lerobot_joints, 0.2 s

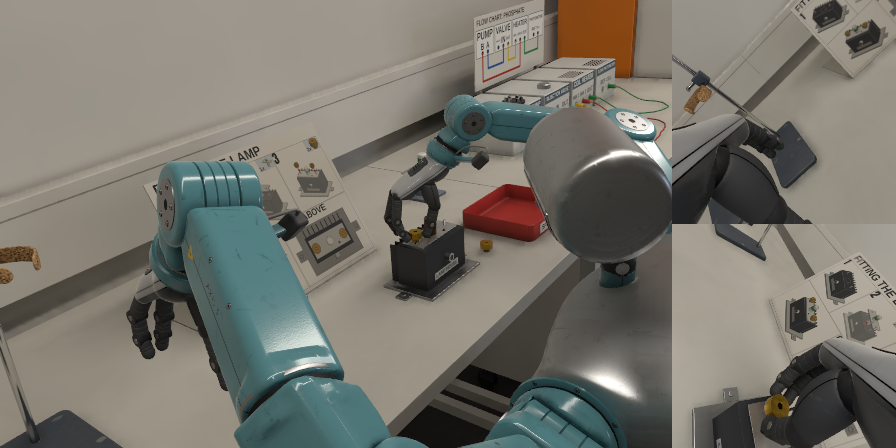R joints 136 52 -96 100 107 -67 7, 568 -190 111, -1 -1 -100, 73 69 -1, 22, tips 15 28 124, 24 65 125, 6 66 125. L joints 38 119 18 107 117 -82 23, 429 398 232, 0 0 -100, -100 0 0, 96, tips 15 12 123, 21 -106 124, 4 -106 125. Torso joints 139. Base. Camera -86 704 603, 64 -67 -39, -75 -65 -10
{"right_j1.pos": 136.1, "right_j2.pos": 51.6, "right_j3.pos": -95.6, "right_j4.pos": 100.1, "right_j5.pos": 106.6, "right_j6.pos": -67.3, "right_j7.pos": 6.9, "right_grip.pos": 23, "right_thumb_x.pos": 14.8, "right_thumb_y.pos": 28.3, "right_thumb_z.pos": 124.3, "right_index_x.pos": 24.4, "right_index_y.pos": 64.7, "right_index_z.pos": 125.2, "right_middle_x.pos": 6.2, "right_middle_y.pos": 65.5, "right_middle_z.pos": 124.6, "left_j1.pos": 38.1, "left_j2.pos": 119.5, "left_j3.pos": 17.6, "left_j4.pos": 106.5, "left_j5.pos": 117.0, "left_j6.pos": -81.6, "left_j7.pos": 23.2, "left_grip.pos": 100, "left_thumb_x.pos": 15.1, "left_thumb_y.pos": 12.0, "left_thumb_z.pos": 123.1, "left_index_x.pos": 21.2, "left_index_y.pos": -105.7, "left_index_z.pos": 124.2, "left_middle_x.pos": 4.1, "left_middle_y.pos": -106.2, "left_middle_z.pos": 125.3, "t1.pos": 138.7, "forward.pos": 0.0, "left.pos": 0.0, "turn_left.pos": 0.0}

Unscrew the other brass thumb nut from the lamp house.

{"right_j1.pos": 142.8, "right_j2.pos": 49.7, "right_j3.pos": -101.4, "right_j4.pos": 108.0, "right_j5.pos": 91.9, "right_j6.pos": -70.4, "right_j7.pos": 43.5, "right_grip.pos": 23, "right_thumb_x.pos": 14.8, "right_thumb_y.pos": 29.3, "right_thumb_z.pos": 124.3, "right_index_x.pos": 24.4, "right_index_y.pos": 64.7, "right_index_z.pos": 124.2, "right_middle_x.pos": 6.2, "right_middle_y.pos": 64.5, "right_middle_z.pos": 124.6, "left_j1.pos": 38.1, "left_j2.pos": 119.6, "left_j3.pos": 17.7, "left_j4.pos": 106.3, "left_j5.pos": 117.1, "left_j6.pos": -81.6, "left_j7.pos": 23.1, "left_grip.pos": 100, "left_thumb_x.pos": 15.1, "left_thumb_y.pos": 11.9, "left_thumb_z.pos": 123.1, "left_index_x.pos": 21.2, "left_index_y.pos": -105.6, "left_index_z.pos": 124.3, "left_middle_x.pos": 4.1, "left_middle_y.pos": -106.1, "left_middle_z.pos": 125.3, "t1.pos": 138.2, "forward.pos": 0.0, "left.pos": 0.1, "turn_left.pos": 0.0}
